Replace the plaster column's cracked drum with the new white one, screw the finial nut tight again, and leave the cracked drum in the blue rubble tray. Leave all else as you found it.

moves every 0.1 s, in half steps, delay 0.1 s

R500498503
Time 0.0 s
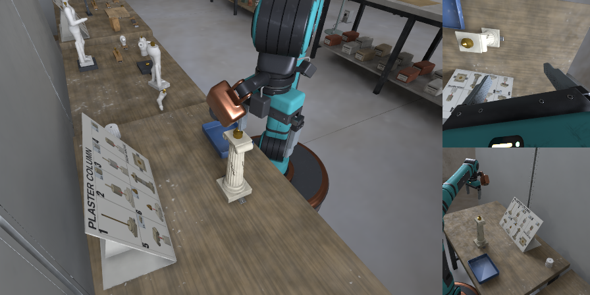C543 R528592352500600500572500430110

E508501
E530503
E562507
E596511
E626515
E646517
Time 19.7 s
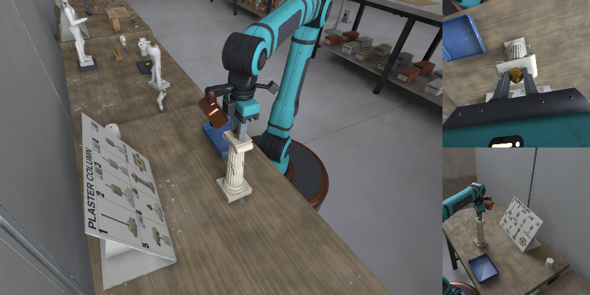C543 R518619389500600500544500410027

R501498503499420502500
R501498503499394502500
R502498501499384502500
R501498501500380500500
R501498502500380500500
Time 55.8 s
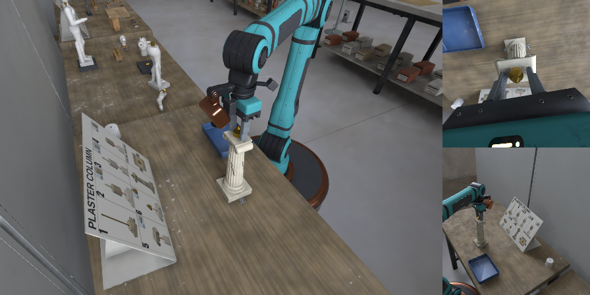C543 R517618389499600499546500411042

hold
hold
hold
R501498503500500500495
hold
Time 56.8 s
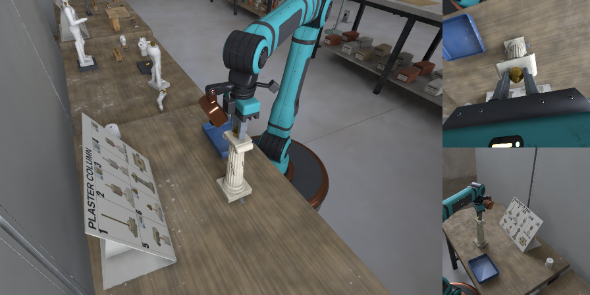C543 R517618389499600499543500410028

hold
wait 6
R502498501500478500500
R502498501499442502500
R502498501499406502500
R502498501499388502500
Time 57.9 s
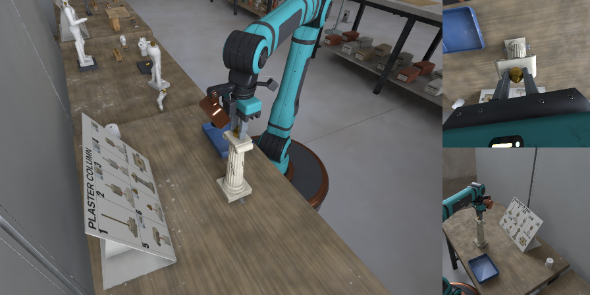C543 R517618389499600499565500424027

R502498501500382500500
R501498502500380500500
R501498502500380500500
R503498501500380500500
R502498502500380500500
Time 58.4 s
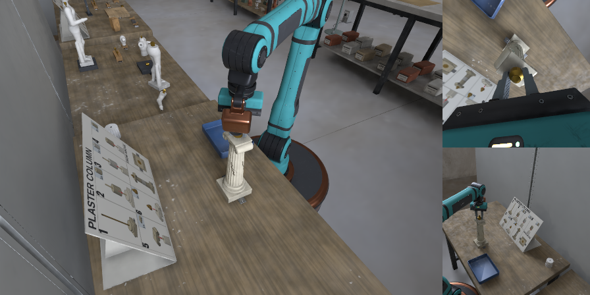C543 R518618389500600498600500500027

R502498502500380500500
R502498502500380500500
R501498503500380500500
R501498503499380502500
R503498503499380502500
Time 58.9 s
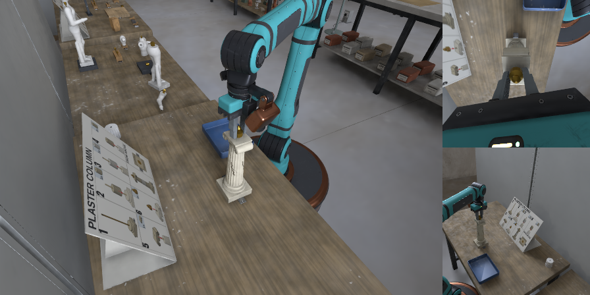C543 R518618389501600499565500576027

R503498503498380501500
R501496502501380502500
R501496502501380502500
R500496502500380502500
R500496502500400500500
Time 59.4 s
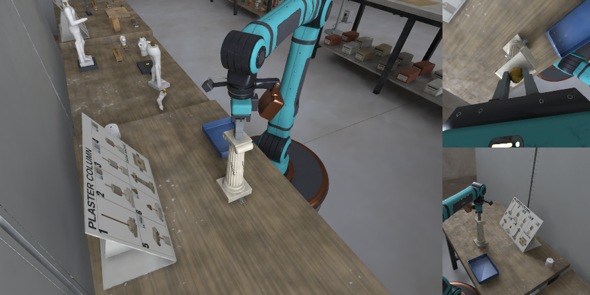C543 R518618389501600500483501599027

R502496502500438500500
R502496501500472500500
hold
hold
hold
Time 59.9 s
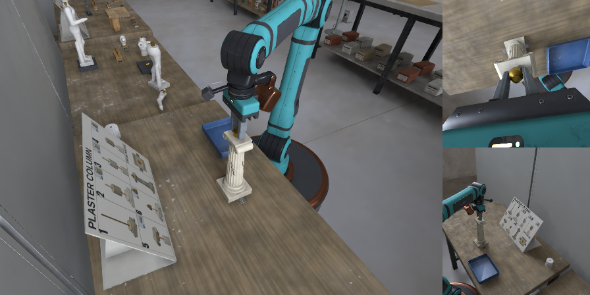C543 R518618389502600500457501590027

R501496503
R501494503
hold
hold
hold
R501492503
hold
R501498503
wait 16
R501498503500500500515
hold
hold
hold
